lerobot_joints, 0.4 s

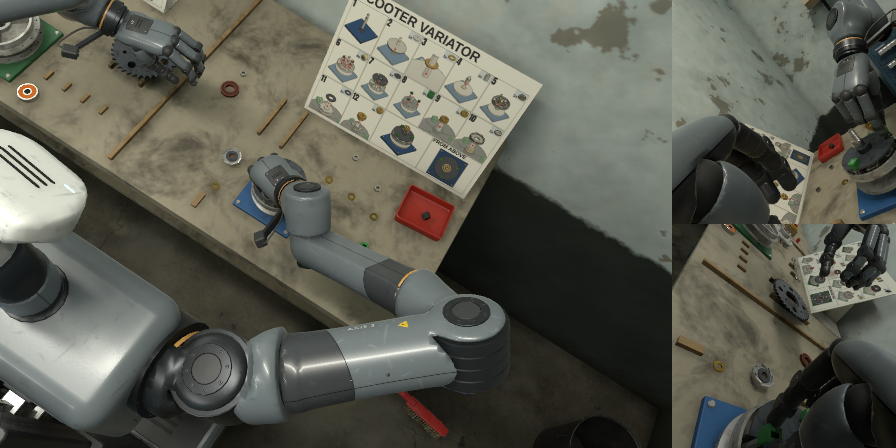R joints 97 74 -126 134 10 -17 66, 451 -56 109, 21 3 -98, 39 92 11, 3, tips 16 32 124, 24 57 125, 6 45 64, -14 42 57. L joints 23 82 -25 111 145 -46 -70, 519 190 186, 16 -51 -84, -25 81 -54, 31, tips 17 -23 123, 26 -70 124, 6 -71 125, -15 -71 121. Torso joints 661. Base. Camera 23 -277 1106, 41 7 -91, 52 -84 17
{"right_j1.pos": 96.7, "right_j2.pos": 74.2, "right_j3.pos": -125.7, "right_j4.pos": 133.6, "right_j5.pos": 9.5, "right_j6.pos": -16.9, "right_j7.pos": 65.9, "right_grip.pos": 3, "right_thumb_x.pos": 16.3, "right_thumb_y.pos": 31.9, "right_thumb_z.pos": 123.7, "right_index_x.pos": 24.4, "right_index_y.pos": 57.3, "right_index_z.pos": 125.2, "right_middle_x.pos": 5.6, "right_middle_y.pos": 45.2, "right_middle_z.pos": 63.7, "right_ring_x.pos": -13.5, "right_ring_y.pos": 42.3, "right_ring_z.pos": 56.6, "left_j1.pos": 23.4, "left_j2.pos": 82.4, "left_j3.pos": -25.4, "left_j4.pos": 110.9, "left_j5.pos": 145.2, "left_j6.pos": -45.5, "left_j7.pos": -69.9, "left_grip.pos": 32, "left_thumb_x.pos": 16.8, "left_thumb_y.pos": -22.8, "left_thumb_z.pos": 123.5, "left_index_x.pos": 25.7, "left_index_y.pos": -70.4, "left_index_z.pos": 124.4, "left_middle_x.pos": 5.6, "left_middle_y.pos": -70.6, "left_middle_z.pos": 124.8, "left_ring_x.pos": -14.7, "left_ring_y.pos": -71.1, "left_ring_z.pos": 121.1, "t1.pos": 661.1, "forward.pos": 0.0, "left.pos": 0.0, "turn_left.pos": 0.0}

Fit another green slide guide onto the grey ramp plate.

{"right_j1.pos": 96.0, "right_j2.pos": 74.1, "right_j3.pos": -125.4, "right_j4.pos": 133.3, "right_j5.pos": 9.1, "right_j6.pos": -16.9, "right_j7.pos": 66.0, "right_grip.pos": 0, "right_thumb_x.pos": 18.6, "right_thumb_y.pos": 40.8, "right_thumb_z.pos": 121.6, "right_index_x.pos": 23.4, "right_index_y.pos": 48.6, "right_index_z.pos": 121.9, "right_middle_x.pos": 5.6, "right_middle_y.pos": 45.3, "right_middle_z.pos": 63.8, "right_ring_x.pos": -13.3, "right_ring_y.pos": 41.5, "right_ring_z.pos": 57.3, "left_j1.pos": 23.4, "left_j2.pos": 82.4, "left_j3.pos": -25.4, "left_j4.pos": 110.9, "left_j5.pos": 145.2, "left_j6.pos": -45.5, "left_j7.pos": -69.9, "left_grip.pos": 32, "left_thumb_x.pos": 16.7, "left_thumb_y.pos": -22.8, "left_thumb_z.pos": 123.5, "left_index_x.pos": 25.8, "left_index_y.pos": -69.8, "left_index_z.pos": 124.3, "left_middle_x.pos": 5.6, "left_middle_y.pos": -70.4, "left_middle_z.pos": 124.8, "left_ring_x.pos": -15.1, "left_ring_y.pos": -71.0, "left_ring_z.pos": 121.1, "t1.pos": 661.1, "forward.pos": 0.0, "left.pos": 0.0, "turn_left.pos": 0.0}
